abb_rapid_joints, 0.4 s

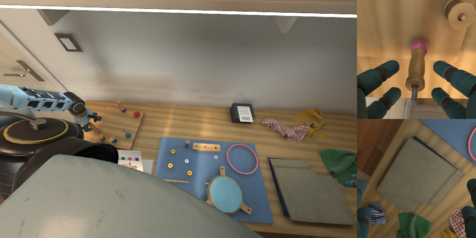R joints 86 94 -88 113 90 -88 -41, 378 -439 333, 0 0 -100, 50 87 0, 112, tips 19 -66 131, 19 66 131, -19 66 131, -19 -66 131. L joints 55 100 -109 90 74 -37 25, 210 650 114, -3 27 -96, -94 -34 -6, 38, tips 18 27 131, 19 -27 131, -19 -27 131, -19 27 131. Torso joints 854. Base. Head 29 57. Camera 113 34 761, 47 26 -84, 48 -88 0
T_ROB_R: MoveAbsJ [85.7,94.1,-87.5,112.9,89.7,-87.9,-41.4], vmax, fine, tool0;
T_ROB_R: g_MoveTo 111.7;
T_ROB_R: Set_thumb [18.6,-65.9,131.1];
T_ROB_R: Set_index [18.6,65.7,131.2];
T_ROB_R: Set_middle [-18.6,65.7,131.2];
T_ROB_R: Set_ring [-18.6,-65.7,131.2];
T_ROB_L: MoveAbsJ [55.2,100.3,-109.3,89.7,74.2,-36.7,24.6], vmax, fine, tool0;
T_ROB_L: g_MoveTo 37.7;
T_ROB_L: Set_thumb [18.4,26.6,130.8];
T_ROB_L: Set_index [18.6,-27.2,130.8];
T_ROB_L: Set_middle [-18.6,-26.9,130.8];
T_ROB_L: Set_ring [-18.6,26.9,130.8];
Set_torso [854.3];
Set_base [0.0,0.0,0.0];
Set_head [28.6,57.3];

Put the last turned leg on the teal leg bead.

T_ROB_R: MoveAbsJ [85.9,94.1,-87.4,112.8,89.8,-88.2,-41.4], vmax, fine, tool0;
T_ROB_L: MoveAbsJ [59.4,106.4,-104.2,105.7,65.8,-49.3,34.1], vmax, fine, tool0;
T_ROB_L: g_MoveTo 37.6;
T_ROB_L: Set_index [18.6,-27.0,130.8];
T_ROB_L: Set_middle [-18.6,-27.0,130.8];
T_ROB_L: Set_ring [-18.6,27.0,130.8];
Set_torso [852.4];
Set_base [-0.1,0.0,0.0];
Set_head [28.6,57.2];
